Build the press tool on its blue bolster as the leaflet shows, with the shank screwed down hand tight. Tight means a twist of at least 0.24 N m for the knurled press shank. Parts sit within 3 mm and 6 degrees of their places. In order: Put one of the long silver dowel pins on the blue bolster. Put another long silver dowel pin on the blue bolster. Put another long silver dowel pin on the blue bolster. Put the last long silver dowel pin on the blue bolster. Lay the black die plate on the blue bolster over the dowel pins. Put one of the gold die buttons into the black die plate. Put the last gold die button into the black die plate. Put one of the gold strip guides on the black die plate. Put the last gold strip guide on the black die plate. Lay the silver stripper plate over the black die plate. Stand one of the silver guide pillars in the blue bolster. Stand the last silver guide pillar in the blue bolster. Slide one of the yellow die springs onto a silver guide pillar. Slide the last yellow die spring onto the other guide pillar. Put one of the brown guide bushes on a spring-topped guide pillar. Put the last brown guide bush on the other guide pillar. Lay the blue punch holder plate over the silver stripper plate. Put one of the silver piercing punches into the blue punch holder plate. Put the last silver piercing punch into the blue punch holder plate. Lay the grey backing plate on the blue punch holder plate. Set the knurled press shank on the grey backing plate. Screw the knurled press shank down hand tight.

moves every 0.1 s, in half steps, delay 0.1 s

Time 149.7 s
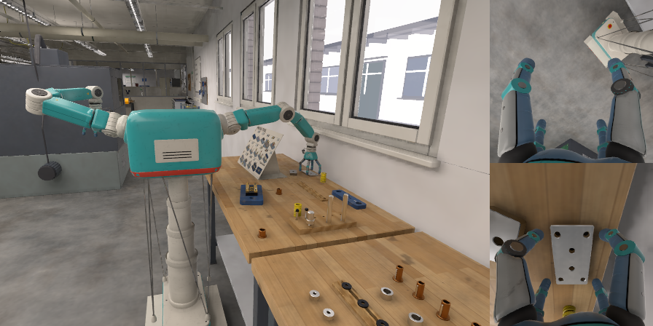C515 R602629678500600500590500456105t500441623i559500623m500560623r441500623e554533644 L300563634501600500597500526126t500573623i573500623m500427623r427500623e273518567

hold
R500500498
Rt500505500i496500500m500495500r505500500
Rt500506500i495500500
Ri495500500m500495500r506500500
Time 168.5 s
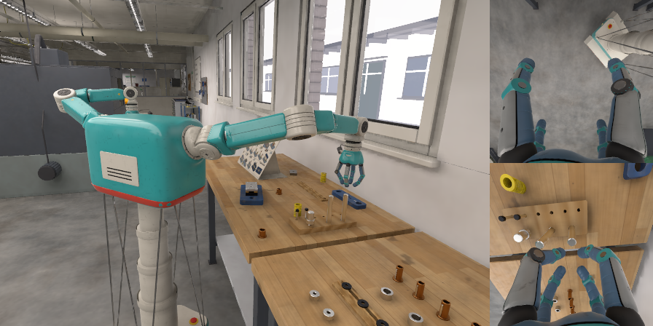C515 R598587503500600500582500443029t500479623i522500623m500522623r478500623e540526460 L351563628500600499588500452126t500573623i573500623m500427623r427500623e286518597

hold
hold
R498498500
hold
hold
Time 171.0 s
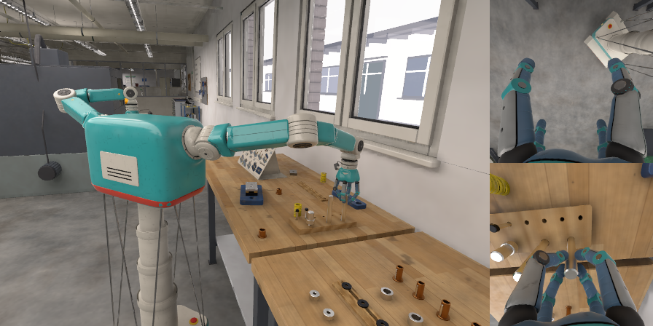C515 R598604506500600500582500443015t500486623i514500624m500515624r485500624e542532462 L351563628500600499588500452126t500573623i573500623m500427623r427500623e286518597

Ri498500499m500498499r502500499
Rt500514492i480500488m500479488r521500488
Rt500527481i465500471m500464470r536500470
Rt500528479i464500468m500463467r538500467
Rt500524482i467500473m500466472r534500472
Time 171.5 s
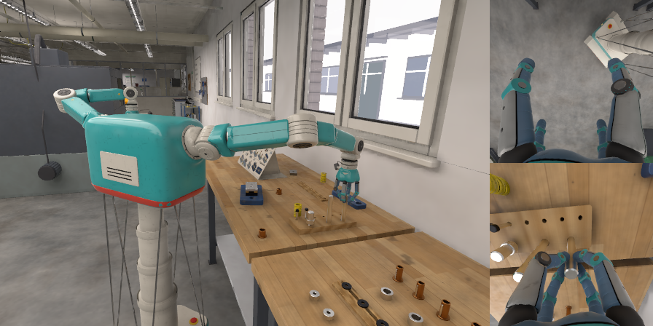C515 R598604506500600500582500443011t500488623i512500623m500513623r487500623e542532462 L351563628500600499588500452126t500573623i573500623m500427623r427500623e286518597

Rt500524483r533500473
hold
hold
R498472500
R493448505500504500500
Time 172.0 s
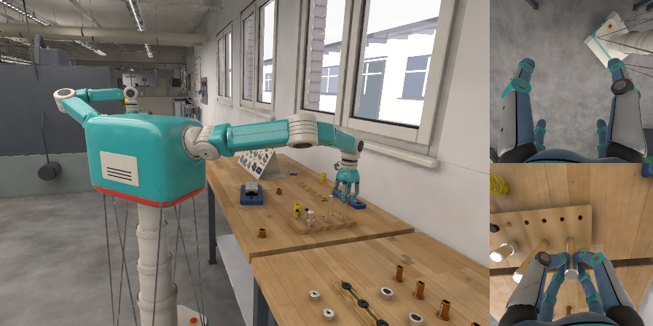C515 R597604506500600500582500443011t500488622i512500622m500513623r487500623e542531462 L351563628500600499588500452126t500573623i573500623m500427623r427500623e286518597

R473442526500516498500
R451448548500528498500t500525482i466500471m500465470r535500470
R436460566500534500500t500528478i463500465m500462465r538500465
R430470573500536500500t500530475i461500460m500460459r540500460
R428476577500536500500t500531473i460500458m500459457r541500457
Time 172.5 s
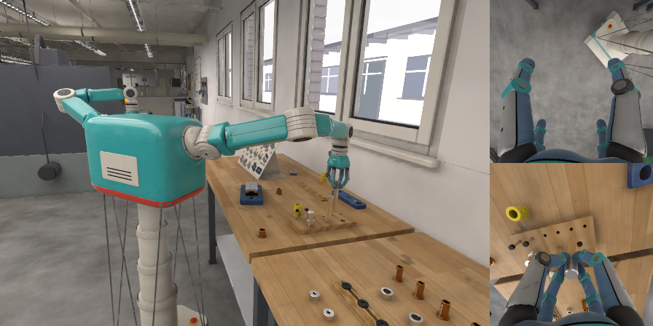C515 R584591519501600500566499425011t500489622i511500622m500513623r487500623e541527462 L351563628500600499588500452126t500573623i573500623m500427623r427500623e286518597

R425474578502538500500e510504522
R425476578502538500500
R426474576500538500500
R426476576500538500500
R425476578502538500500
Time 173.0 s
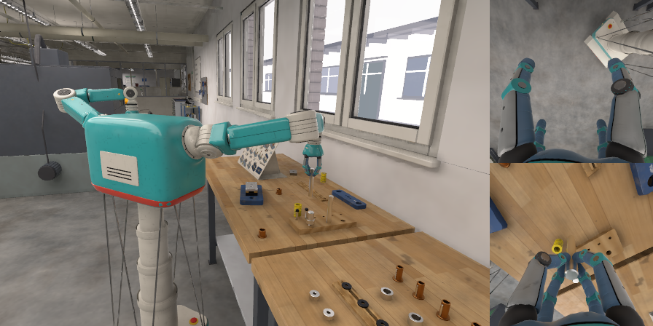C515 R566585539501600500540500408010t500489622i511500622m500513622r487500622e545530470 L351563628500600499588500452126t500573623i573500623m500427623r427500623e286518597

R426476576502536500500
R426474576500536500500
R426474576500538500500e511512575
R425476578502538500500
R425474578502536500500
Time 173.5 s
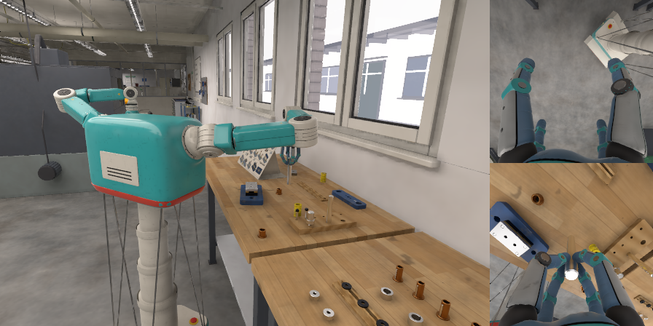C515 R544579562501600501503501400010t500489622i511500622m500513622r487500622e548535490 L351563628500600499588500452126t500573623i573500623m500427623r427500623e286518597

R426474576500536500500
R426474574500538500500
R426476576502538500500
R426478576502536500500e476488589
R426484576502536500500e468476590
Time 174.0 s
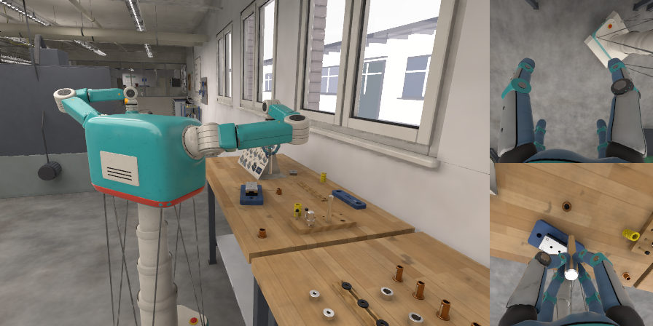C515 R523573583501600501469501405010t500489622i511500622m500513622r487500622e545536515 L351563628500600499588500452126t500573623i573500623m500427623r427500623e286518597

R428506573502538500500
R434532566502538500500
R453558549500534500500
R471574529500532500500
R486574512502528500500
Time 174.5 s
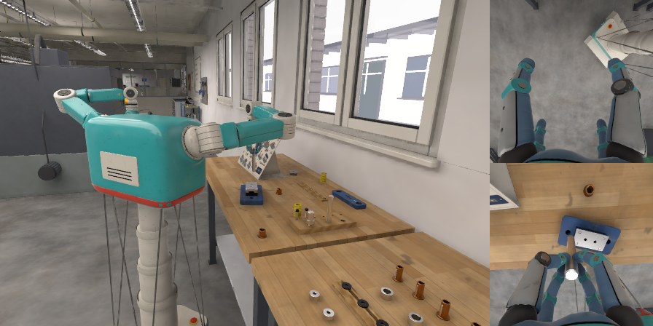C515 R509585599501600501439501421010t500489622i511500622m500513622r487500622e537540532 L351563628500600499588500452126t500573623i573500623m500427623r427500623e286518597

R495564503502522500500
R500546498502516500500
R498530498500512500500
R498514498
R498502498500502500500
